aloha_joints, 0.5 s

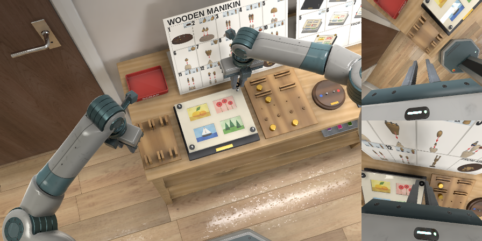R joints 91 23 -107 72 96 -75 47, 724 -155 74, -1 0 -100, 1 -100 0, 18. L joints 71 43 -58 109 83 -112 21, 576 254 193, 0 0 -100, -64 -77 0, 29. Torso joints 666. Base. Camera 218 136 1233, 35 -5 -94, -28 -96 -5
[1.246, 0.752, -1.014, 1.905, 1.446, -1.953, 0.367, 0.22, 1.591, 0.396, -1.865, 1.250, 1.683, -1.306, 0.827, 0.14, 0.666, 0.000, 0.000, 0.000]

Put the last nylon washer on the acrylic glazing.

[1.248, 0.751, -1.014, 1.904, 1.447, -1.955, 0.367, 0.22, 1.600, 0.406, -1.898, 1.291, 1.688, -1.275, 0.854, 0.09, 0.665, 0.000, 0.000, 0.000]
